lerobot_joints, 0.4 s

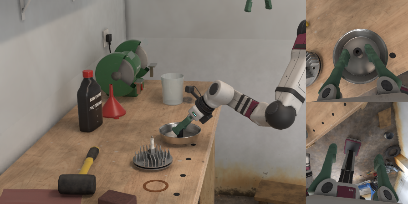R joints 114 7 6 -156 115 -159, 527 9 411, 0 0 -100, 0 -100 0, 100. L joints -16 42 112 10 -57 -134, 395 495 53, 63 32 -71, 46 -89 0, 42. Torso joints 840. Camera -969 1485 707, 80 -51 -31, -55 -84 -3
{"right_j1.pos": 114.4, "right_j2.pos": 6.8, "right_j3.pos": 6.1, "right_j4.pos": -156.5, "right_j5.pos": 115.1, "right_j6.pos": -159.4, "right_grip.pos": 100, "left_j1.pos": -15.9, "left_j2.pos": 41.9, "left_j3.pos": 112.5, "left_j4.pos": 10.1, "left_j5.pos": -57.1, "left_j6.pos": -133.8, "left_grip.pos": 42, "t1.pos": 839.9}

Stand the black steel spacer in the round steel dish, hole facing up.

{"right_j1.pos": 115.0, "right_j2.pos": 6.8, "right_j3.pos": 4.9, "right_j4.pos": -156.5, "right_j5.pos": 114.6, "right_j6.pos": -159.7, "right_grip.pos": 100, "left_j1.pos": -17.6, "left_j2.pos": 44.6, "left_j3.pos": 116.5, "left_j4.pos": 10.9, "left_j5.pos": -59.2, "left_j6.pos": -131.2, "left_grip.pos": 54, "t1.pos": 840.0}
